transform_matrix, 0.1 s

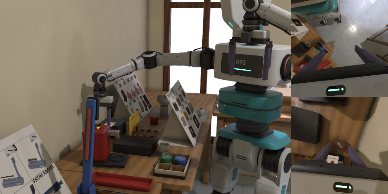R 481 -590 881, 0 0 -100, 55 -84 0, 74. L 345 142 1234, 0 0 -100, 0 100 0, 128. Base. Camera 1550 780 1457, -69 -68 -23, -70 71 1
right matrix: 0.837 0.548 -0.005 0.481 0.548 -0.837 -0.001 -0.590 -0.004 -0.002 -1.000 0.881; gripper: 0.074
left matrix: -1.000 -0.001 0.000 0.345 -0.001 1.000 -0.001 0.142 0.000 -0.001 -1.000 1.234; gripper: 0.128
base: 0.000 0.000 0.000

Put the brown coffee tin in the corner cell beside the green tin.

right matrix: 0.836 0.548 -0.005 0.481 0.548 -0.836 -0.001 -0.590 -0.004 -0.002 -1.000 0.879
